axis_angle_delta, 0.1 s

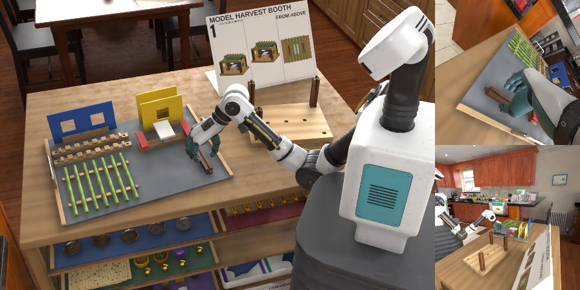R 530 -189 53, 8 -7 -99, 70 71 0, 35, tips 15 22 124, 21 72 125, 4 73 125, -12 73 122, -28 75 109. Base. Camera 10 872 1076, 31 -70 -64, -92 -39 -2

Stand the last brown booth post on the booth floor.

position: 0.1 -0.1 -0.6; gripper: 3.6; thumb: 0.0 -0.1 0.0; index: 0.0 0.0 0.0; ring: 0.0 0.0 0.0; little: 0.0 0.0 0.0
base: 0.0 0.0 0.0
